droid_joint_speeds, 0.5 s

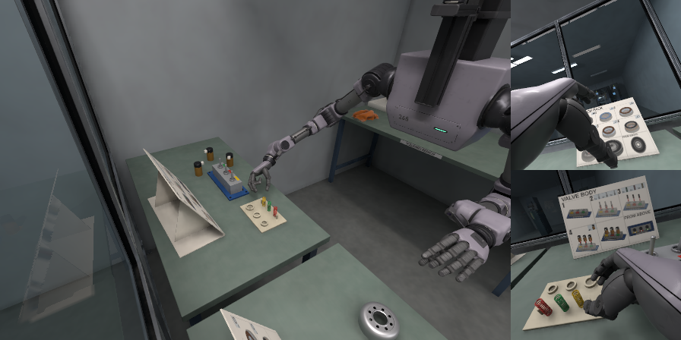R joints -18 47 97 83 -25 15, 445 -409 73, 27 69 -67, 94 -35 3, 38, tips 15 20 124, 23 73 125, 5 73 125, -11 40 66, -27 37 59. L joints -31 6 138 0 -17 24, 411 263 280, 78 -24 -58, -62 -22 -75, 96, tips 15 12 123, 26 -105 124, 5 -106 125, -16 -106 122, -40 -102 103. Torso joints 588. Base. Camera 960 384 786, -44 -72 -54, -85 52 0

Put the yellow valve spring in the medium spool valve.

[0.06, -0.13, -0.04, -0.06, -0.06, -0.07, 0.70, 0.000, 0.010, 0.000, 0.000, -0.009, 0.000, 0.000, -0.009, 0.000, 0.000, 0.000, 0.000, 0.000, 0.000, 0.000, 0.00, 0.00, 0.00, 0.00, 0.00, 0.00, 0.00, 0.000, 0.000, 0.000, 0.000, 0.000, 0.000, 0.000, 0.000, 0.000, 0.000, 0.000, 0.000, 0.000, 0.000, 0.000, 0.000, 0.000, 0.000, 0.000]
